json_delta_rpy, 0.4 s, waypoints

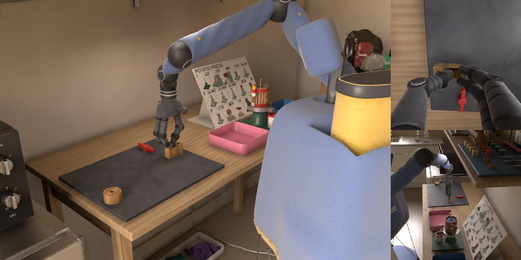R 485 357 76, 0 0 -100, -42 91 0, 7, tips 0 -16 176, 15 15 177, -15 13 178. Base. Camera -750 775 645, 85 -36 -37, -39 -92 0

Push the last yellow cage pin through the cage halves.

{"arm": {"position": {"x": 0.0, "y": -0.1, "z": 0.0}, "rotation": {"roll": 0.0, "pitch": 0.1, "yaw": 0.1}, "grip": 0.00, "thumb": {"thumb_x": 0.0, "thumb_y": 5.0, "thumb_z": -0.3}, "index": {"index_x": 0.0, "index_y": -3.0, "index_z": 1.0}, "middle": {"middle_x": 0.0, "middle_y": -4.6, "middle_z": -0.2}}, "base": {"forward": -0.2, "left": -0.1, "turn_left": 0.0}}
